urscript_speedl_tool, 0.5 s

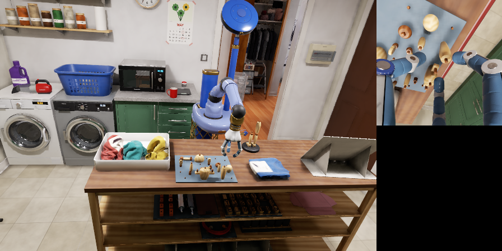R 281 694 1091, -6 100 -7, -2 -8 -100, 45, tips 0 -31 146, 27 15 146, -26 15 146. Base. Camera 860, 3 44 90, 100 -7 0

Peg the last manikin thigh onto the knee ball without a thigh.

speedl(in_tool([-0.038, 0.053, 0.083, 0.02, -0.01, -0.10]), a=5)
rq_move(175)
set_thumb([0.000, 0.000, 0.000])
set_index([0.000, 0.000, 0.000])
set_middle([0.000, 0.000, 0.000])
set_base([0.000, 0.000, 0.000])
